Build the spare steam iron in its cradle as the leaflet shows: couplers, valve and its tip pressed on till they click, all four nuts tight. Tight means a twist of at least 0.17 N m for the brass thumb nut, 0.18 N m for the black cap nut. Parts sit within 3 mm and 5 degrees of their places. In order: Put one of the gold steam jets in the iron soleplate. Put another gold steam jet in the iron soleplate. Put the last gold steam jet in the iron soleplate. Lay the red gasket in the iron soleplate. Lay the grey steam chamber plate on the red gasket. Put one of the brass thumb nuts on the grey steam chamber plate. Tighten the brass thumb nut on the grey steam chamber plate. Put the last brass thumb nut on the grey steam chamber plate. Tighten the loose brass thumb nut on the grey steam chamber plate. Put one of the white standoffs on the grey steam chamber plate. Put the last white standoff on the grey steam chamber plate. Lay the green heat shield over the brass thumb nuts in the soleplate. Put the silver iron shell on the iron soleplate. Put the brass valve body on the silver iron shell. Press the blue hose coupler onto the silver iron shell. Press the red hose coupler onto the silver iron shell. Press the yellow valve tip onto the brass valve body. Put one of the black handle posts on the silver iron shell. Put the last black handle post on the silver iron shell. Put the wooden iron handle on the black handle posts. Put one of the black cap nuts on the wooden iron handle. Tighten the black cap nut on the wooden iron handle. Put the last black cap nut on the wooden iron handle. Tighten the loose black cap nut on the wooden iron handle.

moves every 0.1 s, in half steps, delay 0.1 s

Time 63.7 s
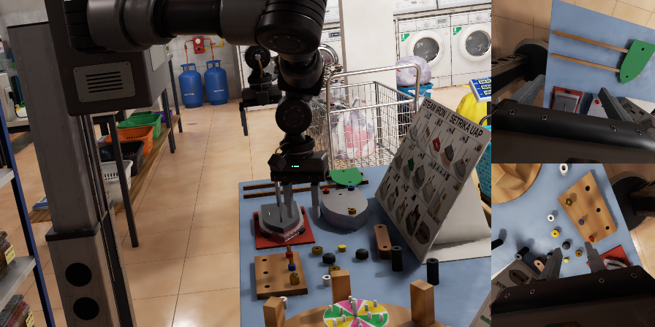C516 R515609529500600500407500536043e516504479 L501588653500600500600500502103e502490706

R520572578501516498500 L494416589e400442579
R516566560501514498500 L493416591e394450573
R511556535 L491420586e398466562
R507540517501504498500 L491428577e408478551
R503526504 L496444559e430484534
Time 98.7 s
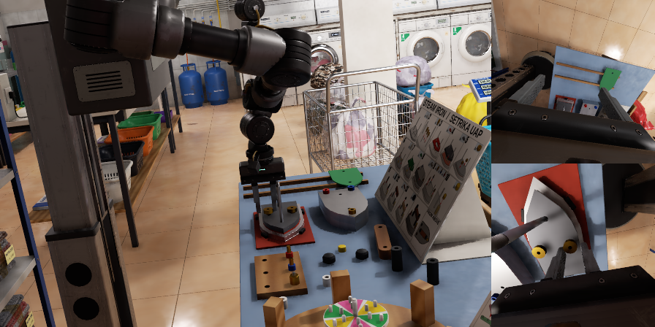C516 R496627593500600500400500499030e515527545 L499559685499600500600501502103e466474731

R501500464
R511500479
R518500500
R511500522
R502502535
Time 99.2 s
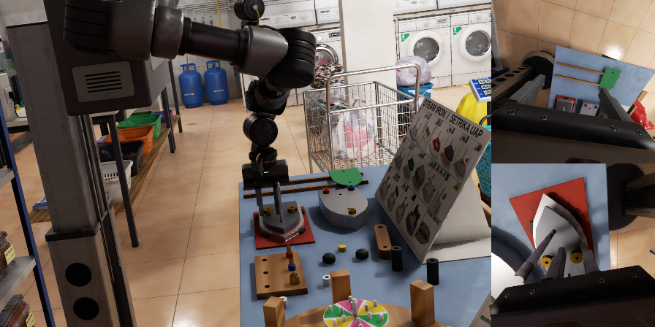C516 R497627588500600500400500498030e517527539 L499559684499600500600501502103e466474731

R502502544
R498502535
R490500519
R483502498
R489502478e505498487
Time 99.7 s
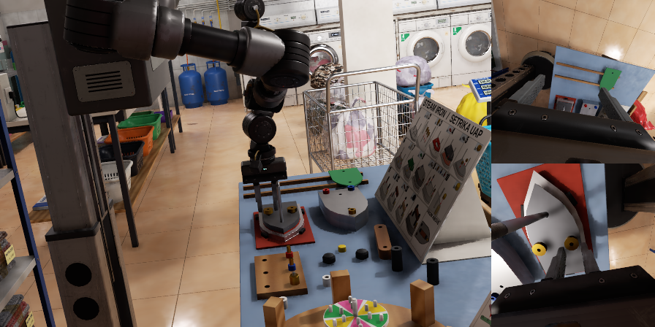C516 R496627595500600500400500499029e514528546 L499559684499600500600501502103e466474731

R497500462
R496500455
R503500463
R512500481
R517500502
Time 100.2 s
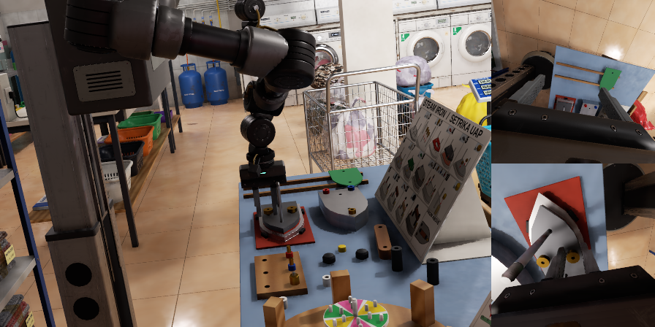C516 R496627588500600500400500498029e516527540 L499559684499600500600501502103e466474731

R510500523
R502500535
R503498542
R498498533
R490498519
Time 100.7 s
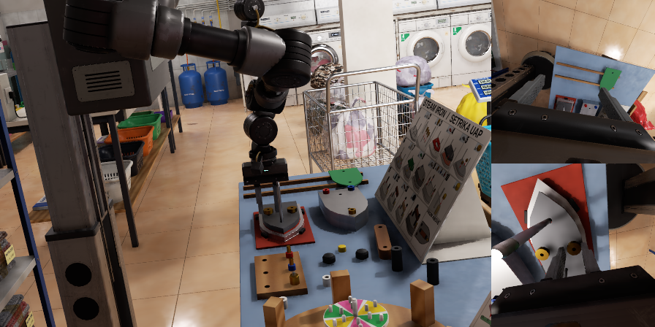C516 R497627594499600500400499498030e515527543 L499559684499600500600501502103e466474731

R486500497
R487502477
R496500464
R497500458e511494470
R502500467
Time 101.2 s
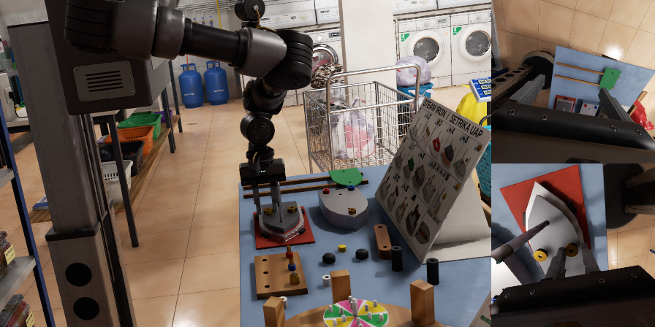C516 R496627591500600500400500498030e515528543 L499559684499600500600501502103e466474731

R512500481
R516500504
R513500523
R504500536
R505500543
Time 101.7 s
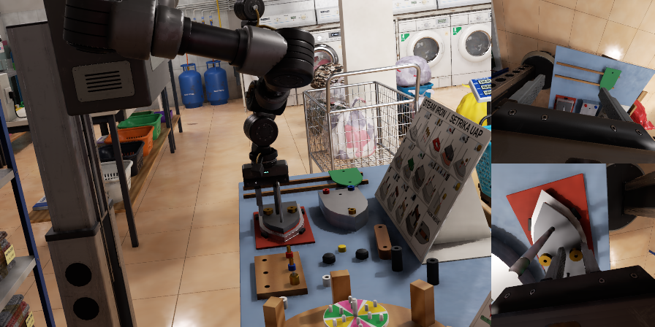C516 R497627590499600500400499498030e516527540 L499559684499600500600501502103e466474731

R498500535
R490500519
R484500496
R489498478
R496498464
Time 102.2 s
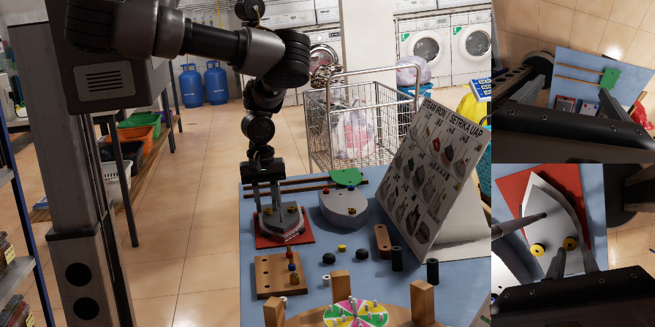C516 R496627595500600500400500498030e514528546 L499559684499600500600501502103e466474731

R497500458
R502500465
R512502481
R517502502
R511500522e498492521
